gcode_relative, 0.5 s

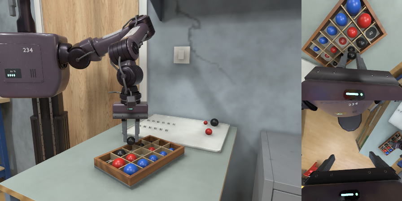R 307 16 470, 0 0 -100, 0 100 0, 110. L 396 446 68, 0 0 -100, -7 -100 0, 27. Base. Camera 1054 442 336, -97 10 -21, 10 99 1

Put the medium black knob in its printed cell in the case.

T2 G91 G1 X0.3 Y2.0 Z-7.2 A0.0 B0.0 C0.0 S0.2
